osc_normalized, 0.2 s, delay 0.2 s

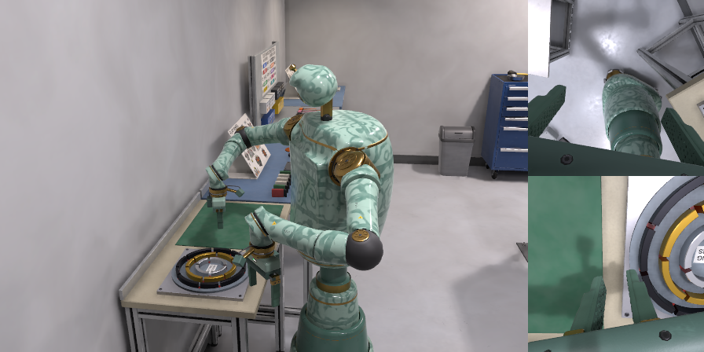R 356 -269 972, 0 0 -100, 20 98 0, 25. L 337 297 1024, 0 0 -100, 27 -96 0, 110. Base. Camera 623 1433 1804, -24 -91 -35, -96 26 -3

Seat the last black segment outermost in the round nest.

[-0.067, -0.195, 0.002, 0.000, -0.009, 0.001, 0.55, 0.000, 0.000, 0.000, 0.000, 0.000, 0.000, -1.00, 0.000, 0.000, 0.000]
